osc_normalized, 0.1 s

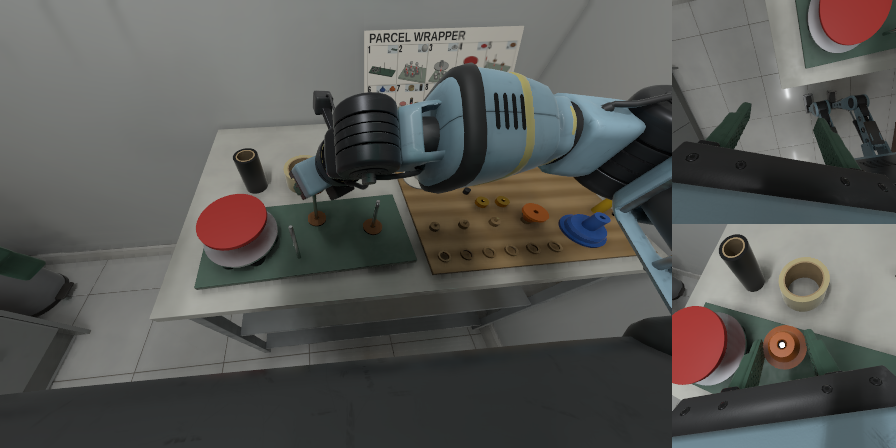R 527 14 132, 53 33 -78, 53 -85 0, 50. L 339 328 241, 9 -4 -99, -38 -92 0, 80. Base. Head -5 54. Camera 207 -6 438, 58 -5 -81, -8 -100 0

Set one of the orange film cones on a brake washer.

[0.000, 0.000, -0.016, 0.000, 0.000, 0.000, 0.24, 0.000, 0.000, 0.000, 0.000, 0.000, 0.000, -0.46, 0.000, 0.000, 0.000, 0.000, 0.000]
